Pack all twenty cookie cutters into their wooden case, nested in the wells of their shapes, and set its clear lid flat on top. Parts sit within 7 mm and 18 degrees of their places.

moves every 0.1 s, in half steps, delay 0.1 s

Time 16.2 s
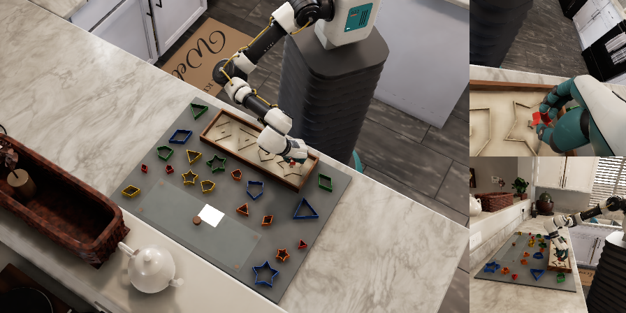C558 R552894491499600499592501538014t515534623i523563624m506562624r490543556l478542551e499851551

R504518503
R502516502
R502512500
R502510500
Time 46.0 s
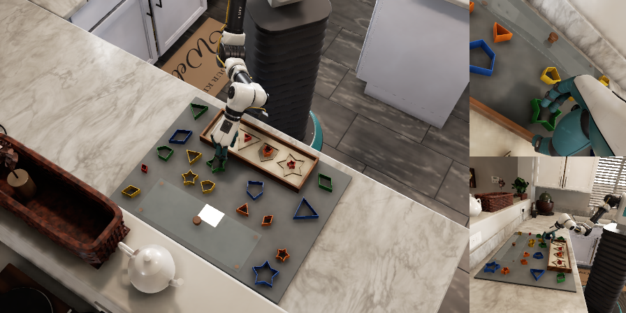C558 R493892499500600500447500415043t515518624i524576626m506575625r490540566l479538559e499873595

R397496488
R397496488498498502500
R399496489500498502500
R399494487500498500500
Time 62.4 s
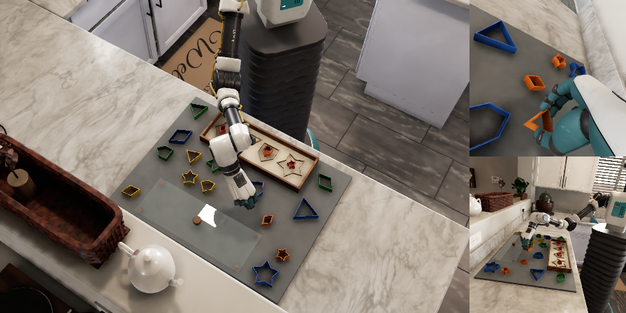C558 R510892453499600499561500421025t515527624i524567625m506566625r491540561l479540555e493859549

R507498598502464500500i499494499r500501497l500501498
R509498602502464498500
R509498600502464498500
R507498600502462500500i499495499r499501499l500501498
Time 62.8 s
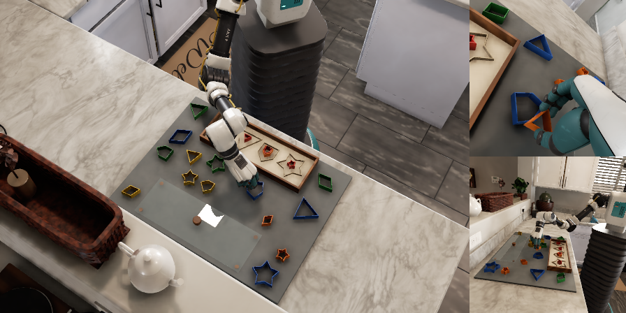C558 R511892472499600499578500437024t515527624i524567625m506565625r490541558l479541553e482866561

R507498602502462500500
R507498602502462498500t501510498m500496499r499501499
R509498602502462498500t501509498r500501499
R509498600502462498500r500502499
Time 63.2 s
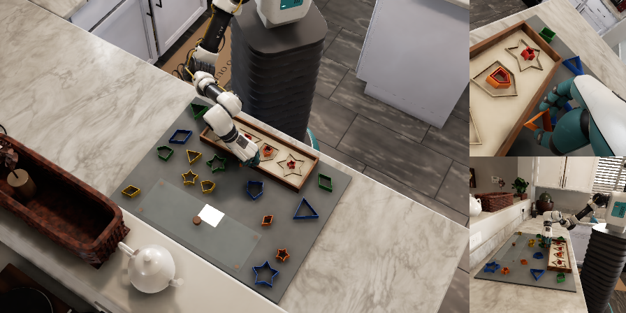C558 R512892492499600499591501459025t515527624i524567625m506565625r490542557l478542551e468868572

R509498599502462498500t500508498i499496499
R507498590502466498500m500496499r500501500
R506500578500472500500t500507498
R505506557500480500500
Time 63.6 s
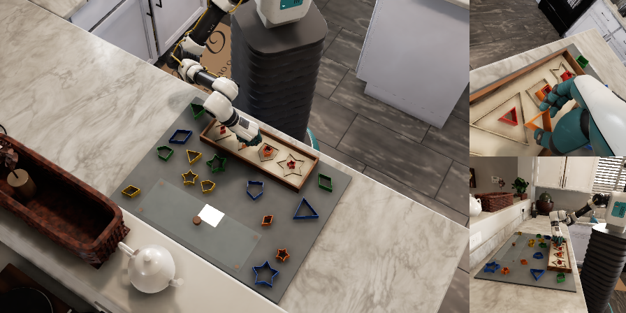C558 R513892512499600499599500485025t515527624i524567625m506565625r490543556l478542551e454862582

R505510537502486498500t500508498
R503508519502492498500t501510498i499495499m500496498
Rt501511498m500495498
R504498501
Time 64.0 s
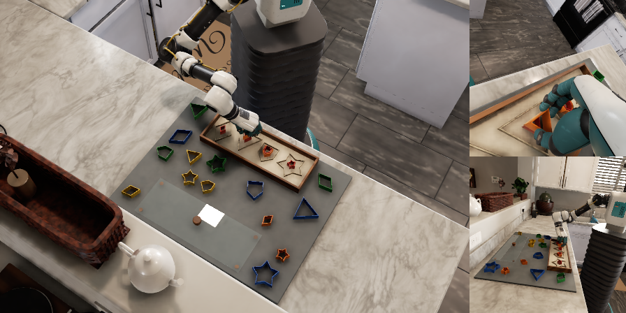C558 R513893521500600499600500495025t515526624i524567625m506565625r490543556l478542551e448859586

hold
hold
Rt500509498m500496499
Rt500508498
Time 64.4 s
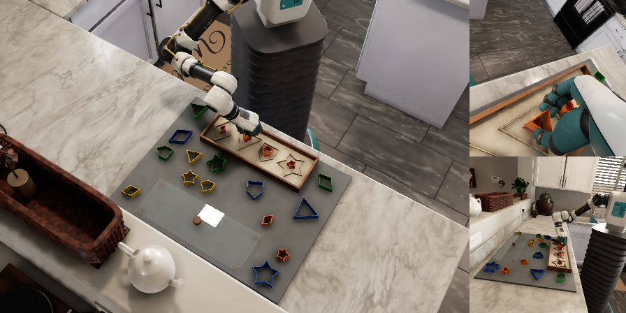C558 R513894521500600500600500496024t515527624i524567625m506565625r490543556l478542551e449859586

R504500499t500507498i499496499m500497499
Rt500506498l500500501
Rr500499501
Rt500508498m500496498
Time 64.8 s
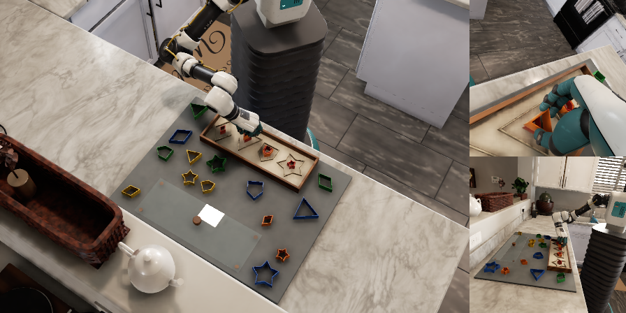C558 R514894521500600500600500496025t515527624i524567625m506565625r490543556l478542551e449860586

Rt500511498i499495499m500495498
Rr500501499
R502502498i499494499l501500499
R500508498503498496500t501511497
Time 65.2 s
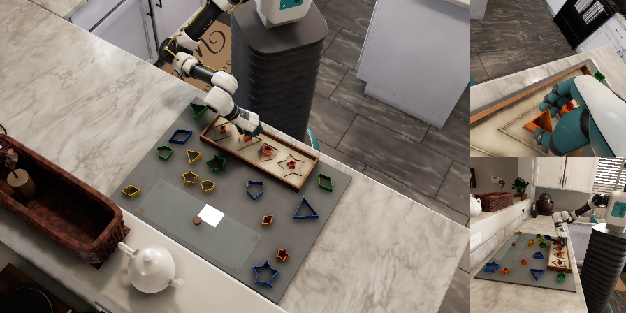C558 R514894521500600500600500496024t515527624i524567625m506565625r490543557l478542552e449860586

R500514498t501510498
R500518498500500498500t501509498i499495499m501496499
R502520500500502500500t500508498
R502520500t500508498i500496499m501497499
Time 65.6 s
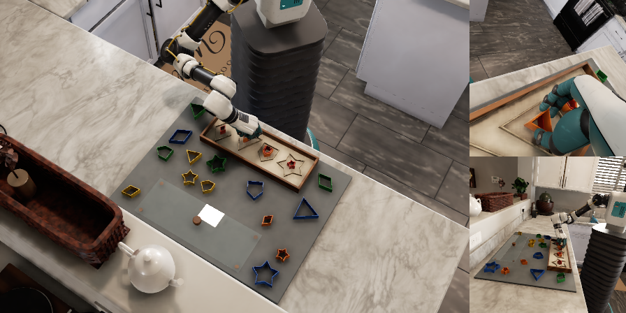C558 R513897520502600501600498496025t515527624i524567626m506565625r490543556l478542551e450861586

R502516500t500507498i500497499
Rt500506499m500497499r500499501l500500501
hold
Rt501508498i499495499m500496499
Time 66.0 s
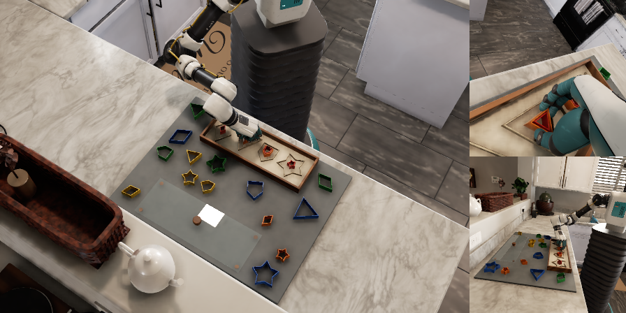C558 R513900520502600501600498496025t515527624i524567625m506566625r490543556l478542551e452863587

Rt501510498
Rt501507498i499496499
Rt500502500i500499500m500499500
R502496500t500498500i500501500m500501500
Rt500496500i500503500m500503500
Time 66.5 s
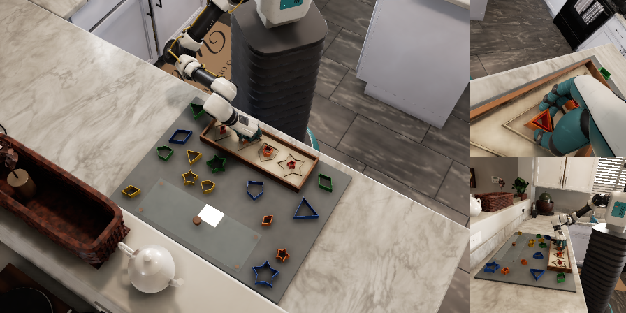C558 R513900520502600501600498496026t515526624i525567626m506566626r490542557l478542552e452863587

Rt500495500i500505500m500505500
R504496501t500486500i500515499m500516499r500499504l500500502
R504492501t500489500i499512500m500514500l501498505
R504476501i499508500m500509500l500499503
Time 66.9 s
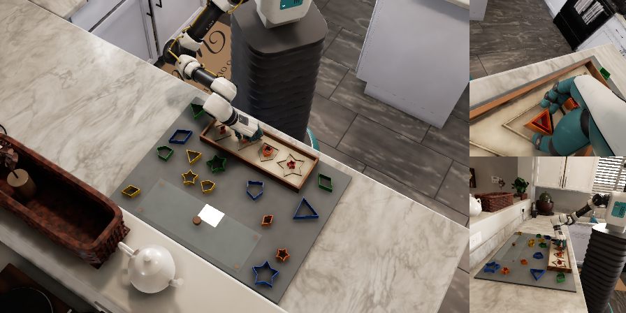C558 R513900520502600501600498496045t515517624i525577625m506576625r490542559l478542553e452863587

R500460500i499501500r500498504l501497504
R492460497498498502500l500498503
R479474493497496504500r500499503
R460486484499492504500r500500502l500500502
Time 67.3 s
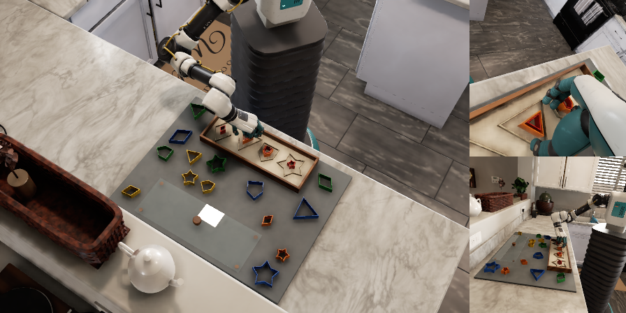C558 R512894520501600500600499497054t515512624i523581625m506582625r490540564l479538558e448858585

R441494477500490502500
R426496471500488500500r500500502
R414498469500486500500
R410496466500484500500
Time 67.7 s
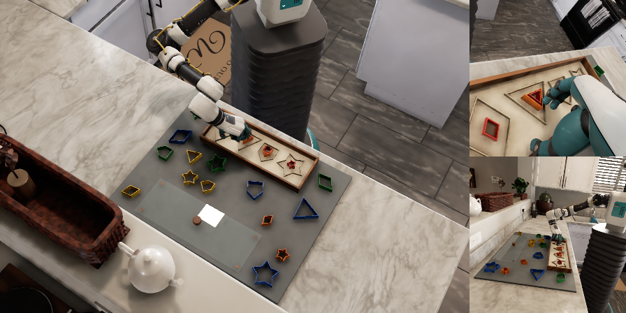C558 R498893515500600500600500504054t515512624i523581625m506582625r490540566l478539559e440846582

R412496467500484500500
R412496467500484500500
R412498468502484502500
R417500471502484502500
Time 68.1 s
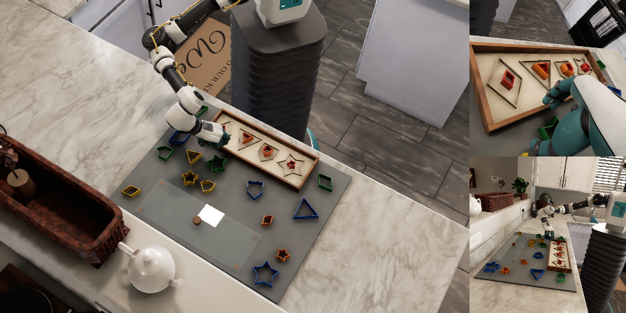C558 R479892507500600499599500516054t515512624i523581625m506582625r490540566l478539559e438839578

R431506475500486502500
R450520482500490502500
R467530489
R486522496
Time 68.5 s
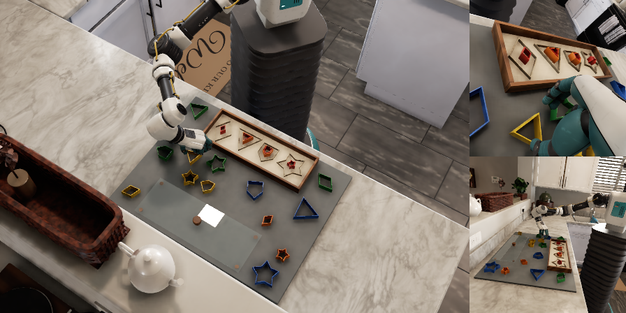C558 R466896502500600500597500524054t515512624i523581625m506582625r490540566l478539559e442843572

hold
hold
R504498503500498500500
hold
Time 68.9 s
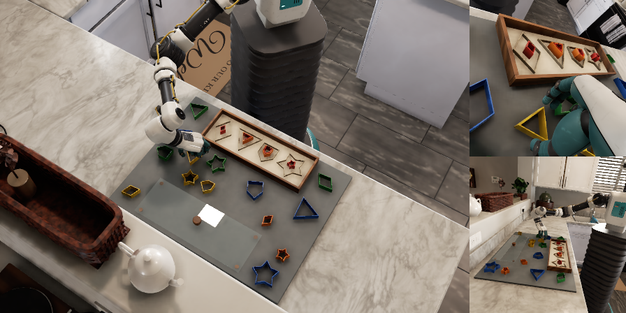C558 R465898502500600500597500524054t515512624i523581625m506582625r490540566l478539559e445845571

R502496502500500500500
R502496502
hold
hold
hold
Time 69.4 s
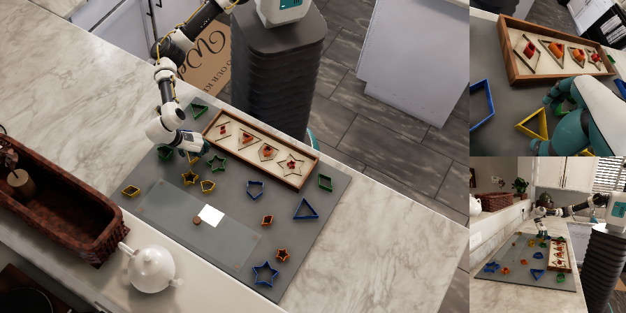C558 R465898502500600500597500525054t515512624i523581625m506582625r490540566l478539559e445845571

R502496502
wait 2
R501510504t500503500i500499500m500499500
R503520505t500507500i500497500m500497499r500501498l500501499
R503520505t500502500i500499500m500499500r500501500l501500500
R502512502t500505500i500497500m500497500r500500499
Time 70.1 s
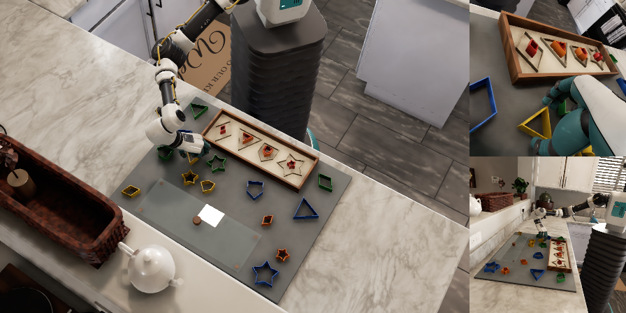C558 R465901502500600500597500525049t515516624i523579625m506580625r490540565l478539559e445846571

Rt500501500i500499500m500499500r500500501l500500501
Rt500506500i500497500m500497500r500500499l500500499
Rt500498500i500499500m500499500r500500501l500500501
Rt500498500
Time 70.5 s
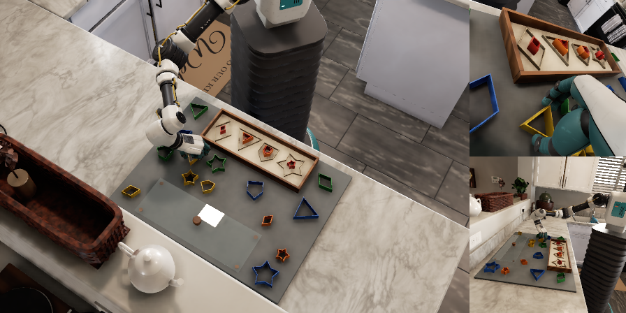C558 R465902502500600500597500525043t515519624i523577625m506578625r490540565l479539559e446847571

Rl500500501
Rt500504500i500495500m500495500
hold
R502498500m500495500
Ri500500499m500500499r500500499
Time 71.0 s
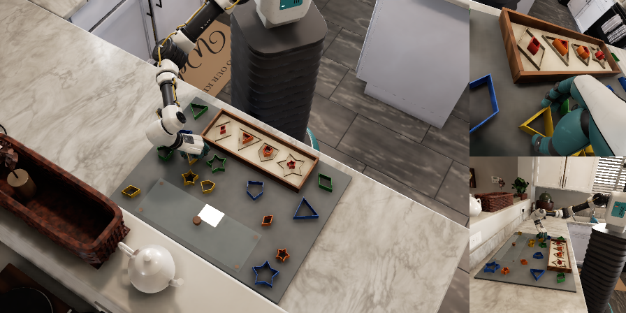C558 R465902502500600500597500525042t515518624i523575625m506575625r490540566l479539560e446847571

R502496502t500507499i500498500m500498499r500500497l500501498
Rt501511498i499496499m500497499l501500497
R502492502m500496499r500500497l501500497
R504472503t501510498i499493499m500494499r500500497l501501497
